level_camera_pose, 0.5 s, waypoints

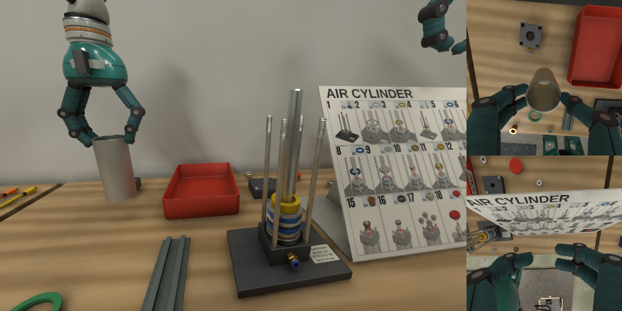R 324 -67 293, 0 100 0, 99 0 15, 29, tips 0 -24 129, 12 22 130, -12 22 130. L -228 64 326, 0 100 0, 99 0 15, 47, tips 0 32 145, 12 -32 147, -12 -32 146. Base. Head -9 17. Camera 239, 0 30 96, 100 0 0
R581483323500600500599500515029t500500500i500500500m500500500 L443516331500600500599500515047t500500500i500500500m500500500 B500500500 E500500

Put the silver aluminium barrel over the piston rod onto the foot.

Rt500499500 L475484321500600500599500516032t500483496i500514497m500514497
